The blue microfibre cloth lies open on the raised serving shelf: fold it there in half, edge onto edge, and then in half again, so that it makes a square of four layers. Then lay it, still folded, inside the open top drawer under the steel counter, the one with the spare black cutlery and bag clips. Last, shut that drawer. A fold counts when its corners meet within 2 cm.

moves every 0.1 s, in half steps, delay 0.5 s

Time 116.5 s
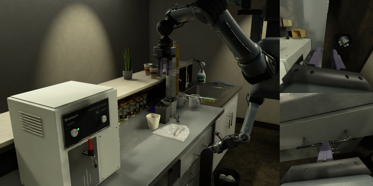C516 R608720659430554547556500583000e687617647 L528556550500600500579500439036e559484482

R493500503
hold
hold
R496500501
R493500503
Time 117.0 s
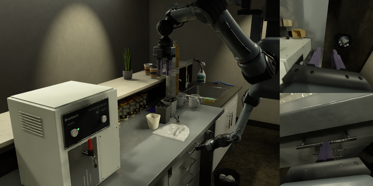C516 R599719666429551548556499583000e681618644 L528556550500600500579500439036e559484482

R489500506
R484500510
R484500510
R487500508
R491500505
R493500505
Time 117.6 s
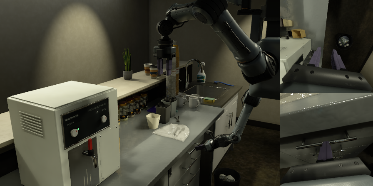C516 R598719666428550549556500583000e680618644 L528556550501600500579500439036e559484482

R493500507
R493500507
R489500508
R486500510
R496498501
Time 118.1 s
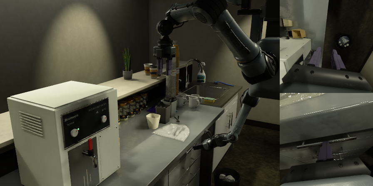C516 R595719668428550549556500583000e678618643 L528556550500600500579500439036e559484482

R498500502
hold
hold
hold
hold
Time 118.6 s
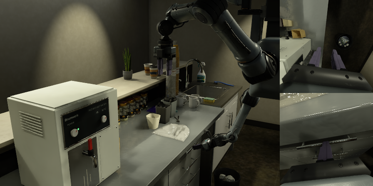C516 R594719669428550549556500583000e678618643 L528557550501600500579500439036e559484482

R511494494500500500540
R529486482500500500540
R551478469500500500540
R563470459500500500540
R568464452500500500540
R573462448500500500540
R570464454500500500540
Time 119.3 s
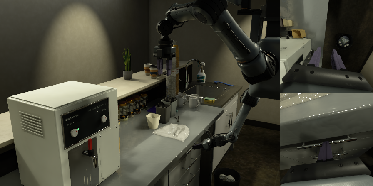C516 R594718668428550549556500583000e679618644 L528556550500600500579500439036e559484482

R563470459500500502540
R545476470500500502539
R530484478
R516492490
hold
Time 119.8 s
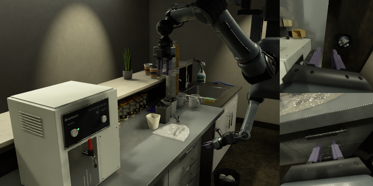C516 R611710657429550549556500583040e693614651 L528556550501600500579500439036e559484482

hold
R498500500
hold
hold
hold
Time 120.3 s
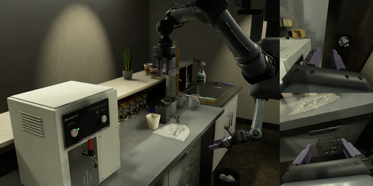C516 R623704649428550548556500583094e701612652 L528556550501600500579500439036e559484482

hold
hold
hold
hold
hold
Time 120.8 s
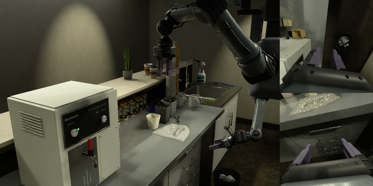C516 R623704649428550548556500583094e701612652 L528556550500600500579500439036e559484482

hold
hold
hold
hold
hold
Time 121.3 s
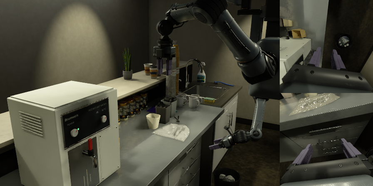C516 R623704649428550548556500583094e701612652 L528556550500600500579500439036e559484482

done
